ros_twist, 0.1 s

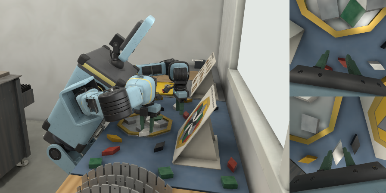R 333 -199 929, 0 -1 -100, 97 -25 1, 33. L 462 92 915, 4 2 -100, -37 93 1, 52. Base. Camera 534 -1294 1464, -18 93 -32, 98 19 1

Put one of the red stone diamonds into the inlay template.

right_twist: {linear: {x: -0.074, y: 0.234, z: -0.001}, angular: {x: 0.02, y: 0.00, z: 0.34}}
right_gripper: {position: 0.024}
left_twist: {linear: {x: 0.163, y: 0.050, z: 0.001}, angular: {x: 0.00, y: 0.06, z: 0.59}}
left_gripper: {position: 0.052}
cmd_vel: {linear: {x: 0.000, y: 0.000}, angular: {z: 0.00}}
